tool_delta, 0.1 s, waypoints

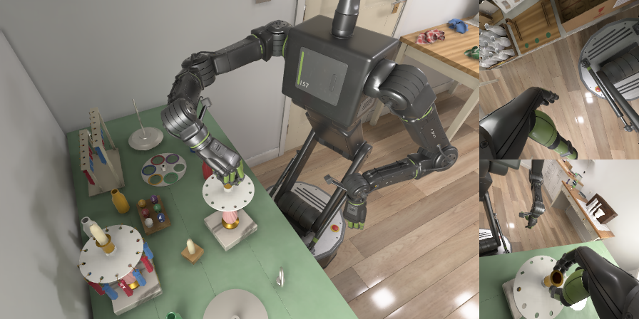R -40 604 503, 0 100 1, 93 1 -36, 26, tips 15 25 124, 23 67 126, 6 65 125, -10 40 66, -21 39 59. L 439 932 616, 60 62 50, 31 -76 58, 96, tips 15 12 123, 21 -106 124, 4 -106 125, -13 -107 122, -28 -104 102. Base. Camera 1630, -1 73 69, 100 1 0

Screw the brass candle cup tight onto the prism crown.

R500500500500500503485t501509498i500495499m500497498r500500496l501500496 L500500500501500501500 B500500500
